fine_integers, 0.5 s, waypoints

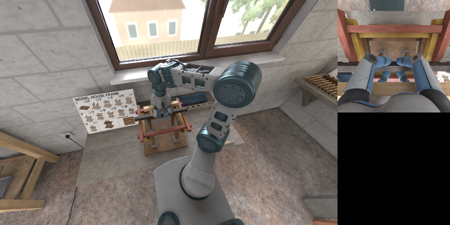R 421 81 300, 0 0 -100, 71 70 0, 25, tips 0 -22 157, 22 0 156, 0 22 157, -22 0 156. Base. Head -14 52. Camera 13 144 827, 60 -15 -78, -25 -97 0
42145,8141,29961,12142,28965,-62,2533,0,-2203,15693,2214,0,15649,0,2230,15658,-2245,0,15643,0,0,0,-2510,9020

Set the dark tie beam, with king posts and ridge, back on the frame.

42050,8203,29684,12146,28962,-30,1046,0,-1401,15371,901,0,15052,200,931,15058,-880,0,15028,6,3,-3,-2525,9014
